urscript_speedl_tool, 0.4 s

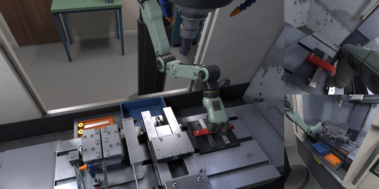R 346 725 474, 4 100 -6, 19 -6 -98, 19, tips 22 30 129, 23 83 131, 8 52 87, -13 48 77. Base. Camera 1730, 1 73 69, 100 -2 0

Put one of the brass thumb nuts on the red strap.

speedl(in_tool([-0.008, -0.070, -0.081, -0.53, 0.13, 0.02]), a=5)
rq_move(211)
set_thumb([0.000, 0.000, 0.000])
set_index([0.000, 0.000, 0.000])
set_middle([0.000, 0.000, 0.000])
set_ring([0.000, 0.000, 0.003])
set_base([0.000, 0.000, 0.000])
